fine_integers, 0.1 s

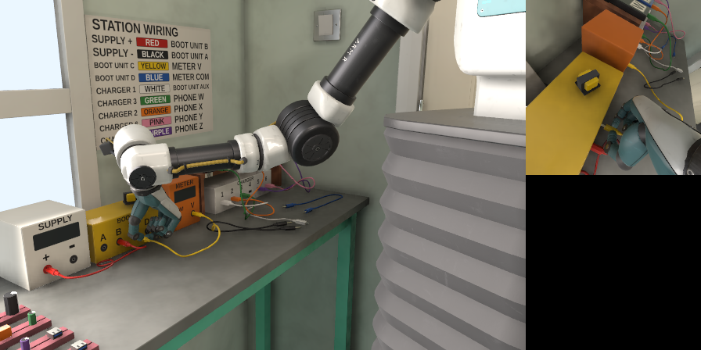R 377 -539 19, 34 -7 -94, -87 -41 -28, 0, tips 18 35 106, 19 55 108, 7 45 64, -10 43 57, -21 41 52. Base. Camera 578 319 361, -48 -85 -23, -87 49 0
37693,-53870,1947,-24876,16332,-4957,21,1830,3490,10567,1862,5519,10821,674,4502,6387,-998,4269,5723,-2140,4104,5215,0,0,0

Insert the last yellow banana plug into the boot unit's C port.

37967,-54497,1992,-24736,16586,-4967,0,1813,3797,10373,1931,5121,10627,674,4504,6403,-1010,4284,5744,-2098,4102,5228,-12,-4,-1
